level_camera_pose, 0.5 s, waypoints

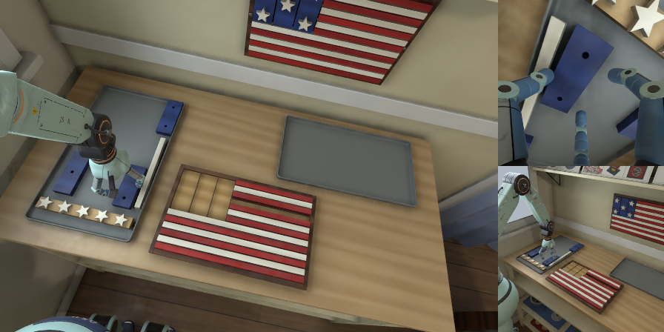R -280 767 338, 0 100 0, -98 0 20, 79, tips 0 -48 147, 41 24 147, -41 24 147. Base. Camera 1647, 9 88 46, 99 -10 0
R430692334500600500402500520079t500500500i500500500m500500500 B500500500

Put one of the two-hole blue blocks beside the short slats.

R429694334500600500402500520080i500499500m500499500
